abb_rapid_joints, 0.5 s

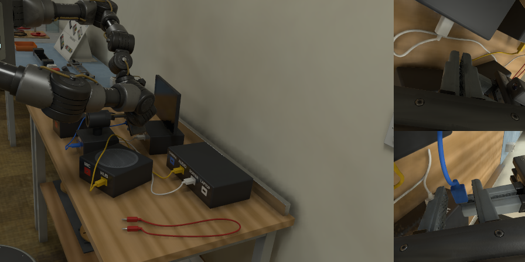R joints 72 -6 -88 53 -46 31 119, 507 211 107, -32 80 -52, -39 39 84, 33. L joints 91 53 -110 119 -42 -17 12, 524 238 113, 38 -37 -85, 60 -60 53, 3. Torso joints 726. Base. Camera 740 -1081 635, 1 93 -38, 99 4 12
T_ROB_R: MoveAbsJ [71.8,-6.5,-88.2,52.9,-45.7,30.8,118.7], vmax, fine, tool0;
T_ROB_R: g_MoveTo 32.8;
T_ROB_L: MoveAbsJ [91.4,53.3,-109.8,118.6,-41.6,-17.0,11.8], vmax, fine, tool0;
T_ROB_L: g_MoveTo 3.3;
Set_torso [725.8];
Set_base [0.0,0.0,0.0];

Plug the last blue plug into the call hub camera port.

T_ROB_R: MoveAbsJ [71.8,-6.4,-88.2,52.9,-45.8,30.9,118.6], vmax, fine, tool0;
T_ROB_R: g_MoveTo 0.0;
T_ROB_L: g_MoveTo 0.0;
